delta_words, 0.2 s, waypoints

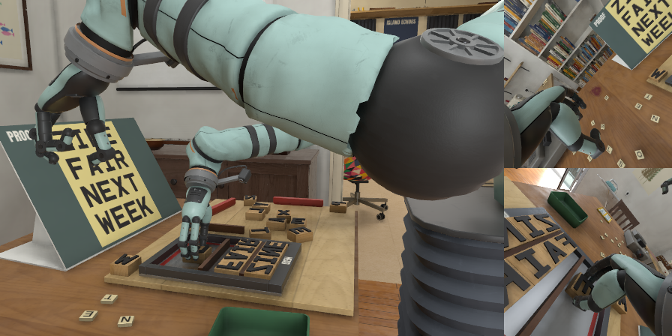R -100 271 677, 0 100 0, -27 0 -96, 31, tips 12 17 104, 18 61 105, 3 61 105. L -198 72 421, 0 100 0, 96 0 -29, 27, tips 13 -12 90, 13 -67 92, 5 -37 62. Base. Camera 313, 0 17 99, 100 0 0

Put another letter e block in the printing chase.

R right 2 down 1 close 15t501514497i500491498m500496499 L right 0 open 1t500500500i500500500m500499500 B500500500
